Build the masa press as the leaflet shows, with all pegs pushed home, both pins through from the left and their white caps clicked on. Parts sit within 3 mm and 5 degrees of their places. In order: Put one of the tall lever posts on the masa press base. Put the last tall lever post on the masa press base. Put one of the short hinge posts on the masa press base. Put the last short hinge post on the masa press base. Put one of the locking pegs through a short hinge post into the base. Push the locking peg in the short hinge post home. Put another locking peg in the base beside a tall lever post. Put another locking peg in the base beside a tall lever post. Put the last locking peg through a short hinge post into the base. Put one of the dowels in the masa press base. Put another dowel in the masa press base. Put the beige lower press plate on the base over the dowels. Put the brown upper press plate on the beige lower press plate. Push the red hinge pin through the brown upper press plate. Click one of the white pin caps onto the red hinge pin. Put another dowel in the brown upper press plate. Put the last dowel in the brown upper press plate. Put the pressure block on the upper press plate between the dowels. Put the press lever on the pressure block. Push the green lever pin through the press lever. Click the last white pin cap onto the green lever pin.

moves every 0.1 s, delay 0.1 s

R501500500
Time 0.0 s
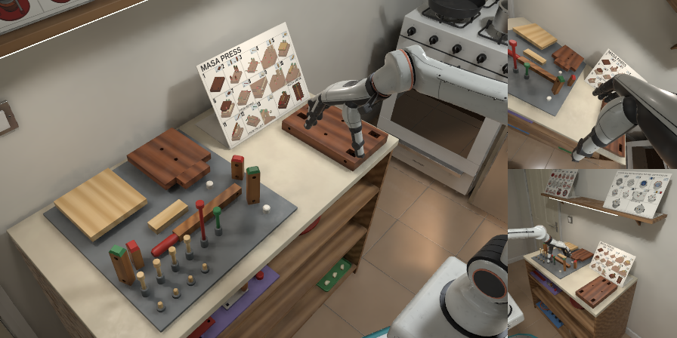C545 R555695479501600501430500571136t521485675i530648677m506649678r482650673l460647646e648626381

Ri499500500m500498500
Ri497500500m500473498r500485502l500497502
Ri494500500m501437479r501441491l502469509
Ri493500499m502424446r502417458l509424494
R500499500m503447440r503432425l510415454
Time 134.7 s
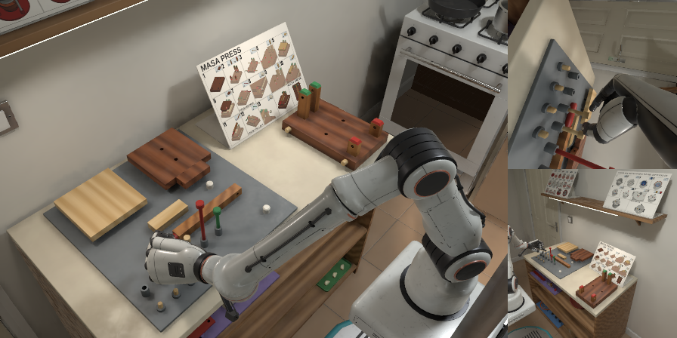C545 R452740420484552584402501481018t522539676i521594678m509562606r486558594l470555585e573637395

R502502500
hold
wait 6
Rt500505500i500494500
R501499500
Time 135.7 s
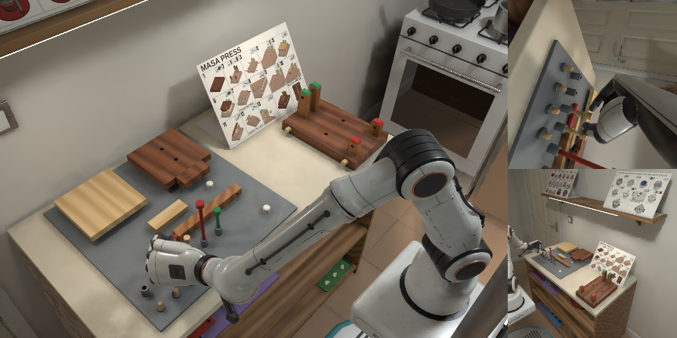C545 R452741420484552584402501481018t522539676i521594678m509562606r486558594l470555585e573638395

Rt500505500i501494500
Rt500504500i501494500
Rt500504500i501494500
Ri500494500
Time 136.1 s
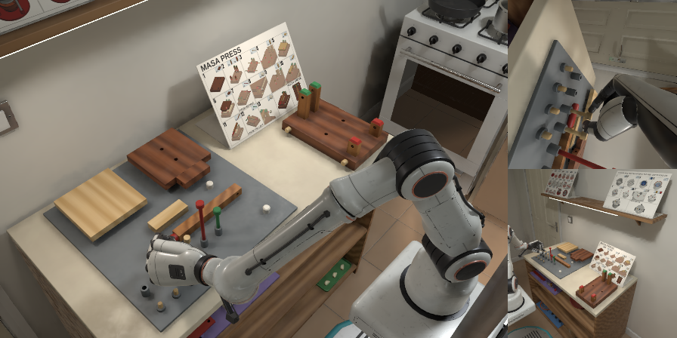C545 R452741420484552584402501481007t522545676i523585679m509562606r486558594l470555585e573638395

Rt499504500i500494500
Rt500504499i501494498m500500499l500500499
Rt501513496i502486495m500500496r500500497l501501497
Rt502522492i504478491m500499495r500500496l501501496
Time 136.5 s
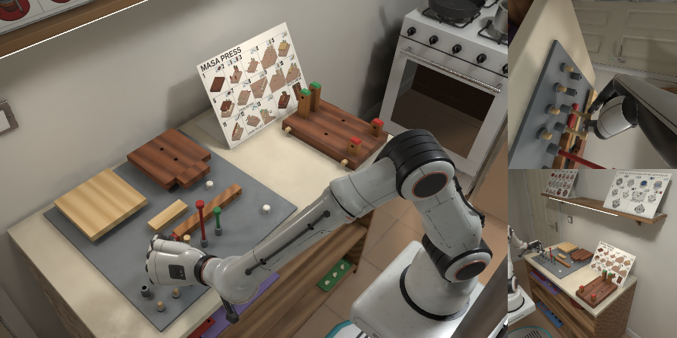C545 R452741420484552584402501481004t521546677i523582679m509562605r486558593l470555585e573638395

Rt502524491i504477490m500500495r500500496l501501496
Rt502525492i504475490m500500495r500500496l501501496
Rt502524492m500500495r500500496l501501497
Rm500500496r499501496l500501497
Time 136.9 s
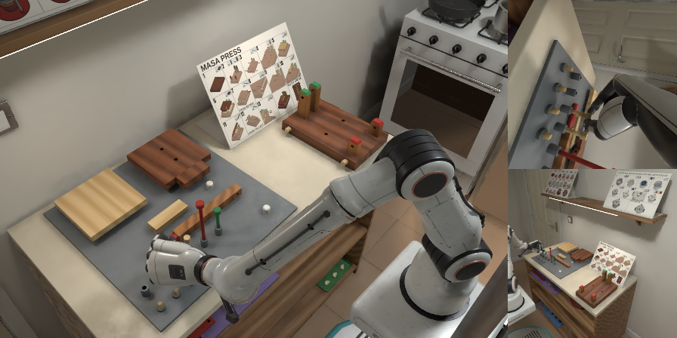C545 R452741420484552584402501481002t522548676i523581678m509562598r486558588l470557579e573638395

Rm500500496r499501496l500501497
Rm500500496r500501496l500501497
Rm500500496r500501496l500501497
R501497500m500501496r500501497l500501497
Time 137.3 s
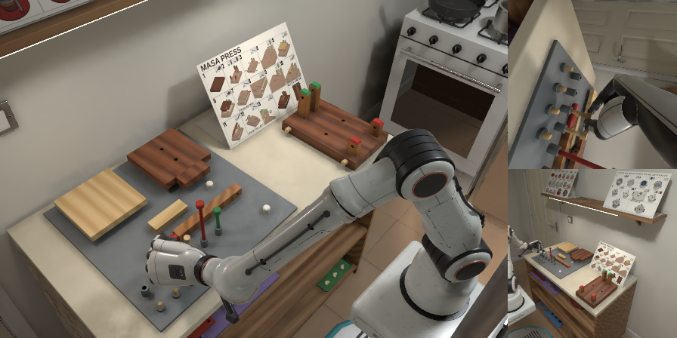C545 R452741420484552584402501481002t522548676i523581678m509562593r486558583l470558575e573638395

R501494500
R501491500m500501497r499502498
R502489501
R501486501
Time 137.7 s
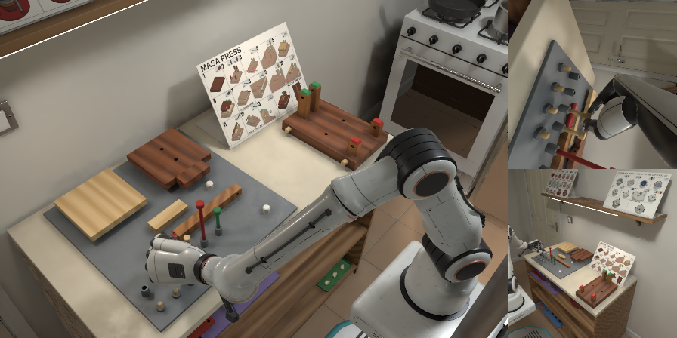C545 R452738420484552584402501481002t522548676i523581678m509564589r486560580l469559573e574637395

R501484500
R501482500
R502480501
R501474501
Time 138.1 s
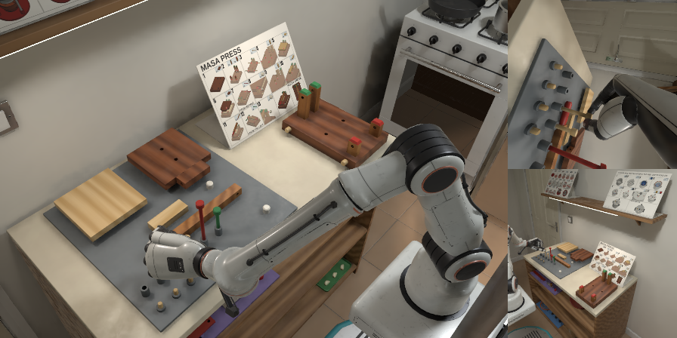C545 R452731420484552584402501481002t521548676i523581678m509564589r485560580l469559573e578635396

R501464501
R502455500
R502450499
R502449499499501500500
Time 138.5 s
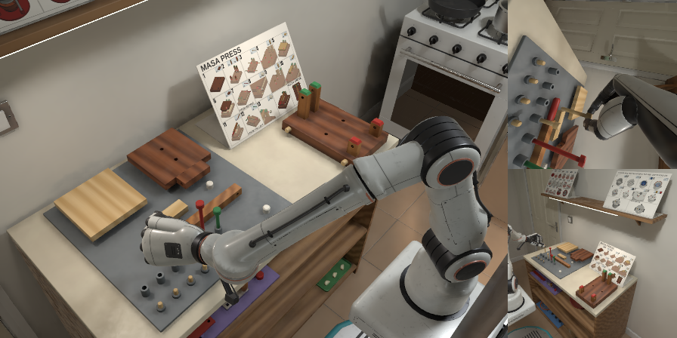C545 R452715420484552584402501480002t521548676i523581678m509564589r485560580l469559573e586631398

R502450501
R507456507498502500500
R514466516496503500500
R521476527494505500500
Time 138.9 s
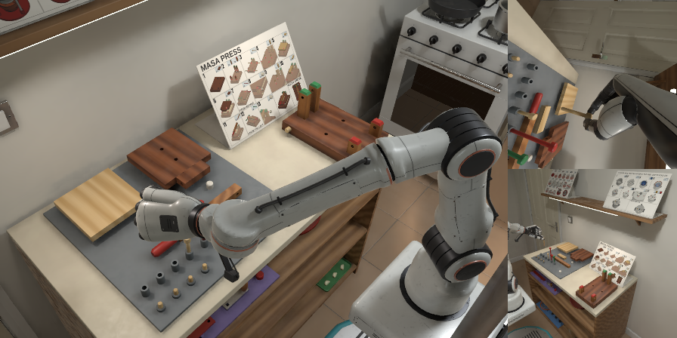C545 R454696422485554583402500482002t521548676i523581678m509564589r485560580l469559573e594628400

R527485535492506499500
R531489540490507499500
R532490541490508499500
R533489541490508499500
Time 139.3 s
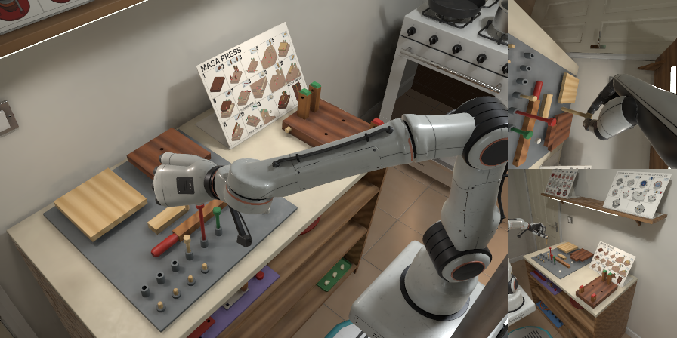C545 R466690437493564576400499491002t521548676i523581678m509564589r485560580l469559573e606626404

R533490540490508500500
R532491540490507500500
R531493541490507500500
R532496542489508501500
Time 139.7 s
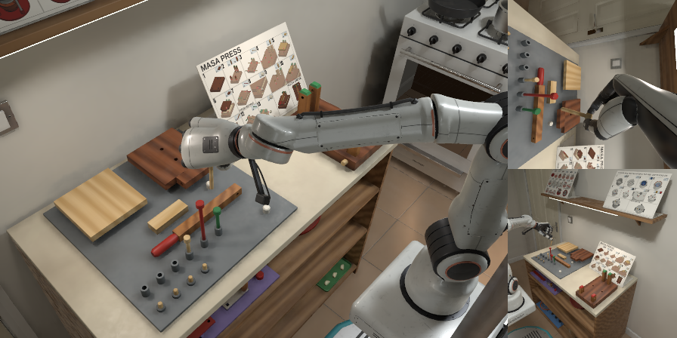C545 R480687454500575566400499501002t521548676i523581678m509564589r485560580l469559573e616625405

R534500542489508502500
R535503543488508503500
R534504542488508504500
R534504543488508505500
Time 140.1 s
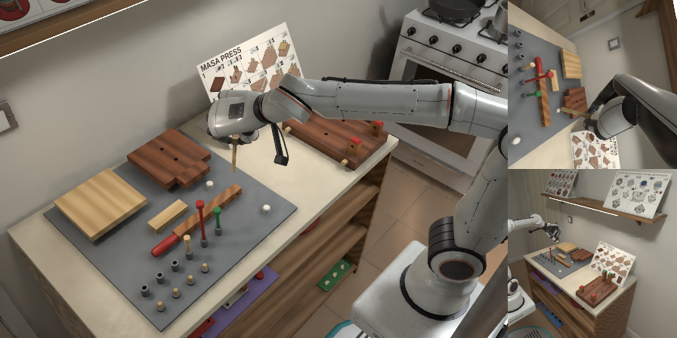C545 R494688471504586551401497513002t521548676i523581678m509564589r485560580l469559573e622625403

R533504542489507505500
R533504543489508505500
R533504544488508505500
R533505544488508504500
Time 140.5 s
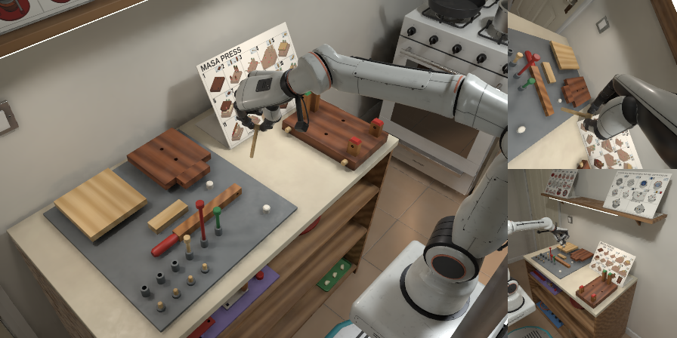C545 R508690488501594534403492525002t521548676i523581678m509564589r485560580l469559573e621625401

R533506544488508504500
R532507543488508504500
R532508542489507504500
R532509543489507505500
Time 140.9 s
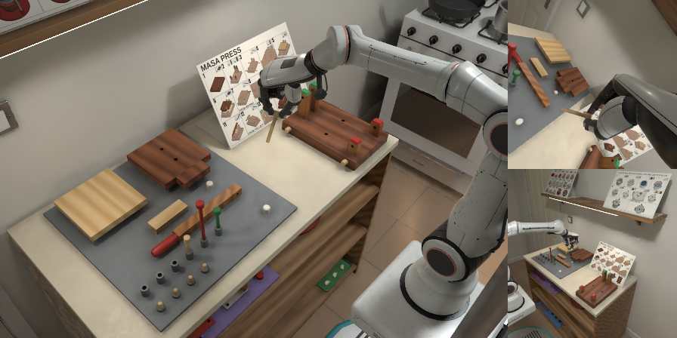C545 R521693506497599516407491536002t521548676i523581678m509564589r485560580l469559573e615625408

R532510543489507505500
R533510542490506505500
R533511541492505506500
R534511542492505507500
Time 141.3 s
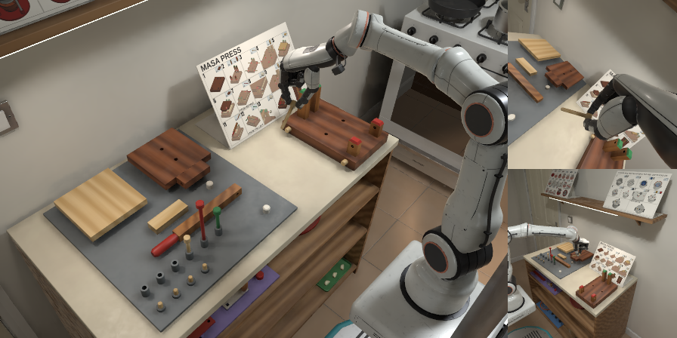C545 R535698524489599500412491546002t521548676i523581678m509564589r485560580l469559573e611627421

R533512541492504507500
R533512541493504507500
R533512540493504507500
R533513541493504508500
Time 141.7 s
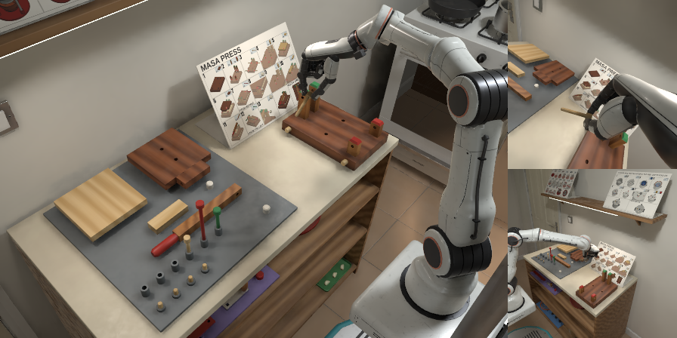C545 R548703542478597489416487552002t521548676i523581678m509564589r485560580l469559573e612632439

R533514541493504508500
R533514542492505507500
R531513541492504507500
R530512539493504507500
